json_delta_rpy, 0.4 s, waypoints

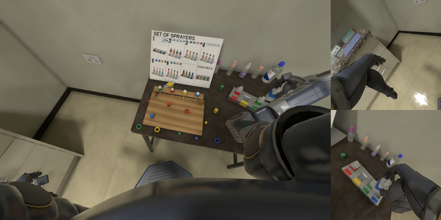R 365 -649 192, 0 0 -100, 85 -52 0, 28, tips 15 26 124, 24 69 125, 6 69 125, -11 43 56, -22 42 51. L 180 430 165, 0 0 -100, -77 -64 0, 96, tips 15 12 123, 21 -106 124, 4 -106 125, -13 -107 122, -28 -104 102. Base. Camera 95 -15 742, 46 -10 -88, -21 -98 0

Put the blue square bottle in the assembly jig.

{"right": {"position": {"x": -26.0, "y": -48.7, "z": -39.1}, "rotation": {"roll": -0.4, "pitch": 0.1, "yaw": -14.0}, "grip": 0.13, "thumb": {"thumb_x": 2.2, "thumb_y": 26.0, "thumb_z": -9.0}, "index": {"index_x": -1.8, "index_y": -12.8, "index_z": -3.5}, "middle": {"middle_x": -0.5, "middle_y": -12.9, "middle_z": -4.9}, "ring": {"ring_x": 0.3, "ring_y": -0.4, "ring_z": 0.1}, "little": {"little_x": 0.7, "little_y": -0.7, "little_z": 0.5}}, "left": {"position": {"x": 0.0, "y": 0.6, "z": -0.2}, "rotation": {"roll": 0.4, "pitch": 0.1, "yaw": -0.7}}, "base": {"forward": -0.2, "left": -0.1, "turn_left": 0.0}}
